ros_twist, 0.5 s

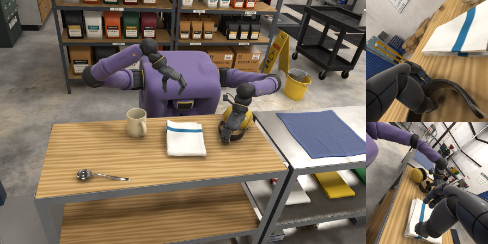R 459 -116 1159, 10 1 -99, 43 90 5, 45, tips 16 10 105, 26 71 107, 7 71 107. L 619 98 1019, -1 5 -100, -77 63 4, 37, tips 17 -14 106, 26 -67 106, 7 -67 106. Camera 1459 -345 1743, -78 22 -59, 22 97 8

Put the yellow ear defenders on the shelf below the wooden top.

right_twist: {linear: {x: 0.000, y: 0.000, z: 0.000}, angular: {x: 0.00, y: 0.00, z: 0.00}}
right_gripper: {position: 0.046}
right_thumb: {thumb_x: 0.000, thumb_y: 0.000, thumb_z: 0.000}
right_index: {index_x: 0.000, index_y: 0.000, index_z: 0.000}
right_middle: {middle_x: 0.000, middle_y: 0.000, middle_z: 0.000}
left_twist: {linear: {x: 0.000, y: 0.000, z: 0.000}, angular: {x: 0.00, y: 0.00, z: 0.00}}
left_gripper: {position: 0.021}
left_thumb: {thumb_x: 0.000, thumb_y: -0.012, thumb_z: 0.000}
left_index: {index_x: 0.000, index_y: 0.017, index_z: 0.000}
left_middle: {middle_x: 0.000, middle_y: 0.017, middle_z: 0.000}
